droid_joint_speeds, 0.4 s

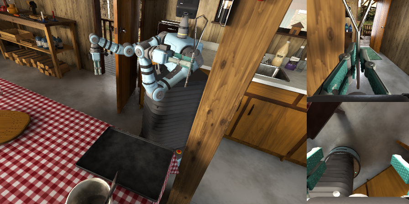R joints 69 0 46 0 -115 0, 552 -211 166, 0 0 -100, 0 -100 0, 120. L joints 52 13 115 -111 -99 14, 243 455 480, -53 85 4, 84 53 10, 6. Torso joints 290. Camera 600 954 698, -34 -75 -57, -93 35 10

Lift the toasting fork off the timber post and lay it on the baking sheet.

[0.00, 0.00, 0.00, 0.00, 0.00, 0.00, 0.00, -0.03, 0.09, -0.35, 0.80, -0.06, 0.69, 1.00, 0.000]
